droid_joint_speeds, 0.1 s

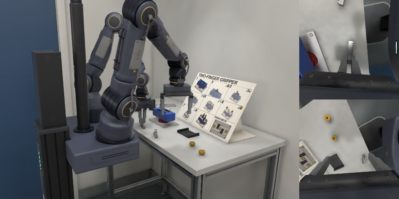R joints -15 6 -5 124 -23 56 -44, 329 -202 1001, 0 1 -100, -93 38 0, 110. L joints -46 37 -21 129 -12 26 115, 306 71 881, 0 0 -100, -97 26 0, 9. Torso joints 530. Base. Camera -314 -1079 1326, 49 84 -24, 87 -50 0

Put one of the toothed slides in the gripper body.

[0.00, 0.00, 0.00, 0.00, 0.00, 0.00, 0.00, 0.00, -0.07, -0.19, -0.02, -0.05, 0.01, 0.24, -0.01, 1.00, 0.000, 0.000, 0.000, 0.00]
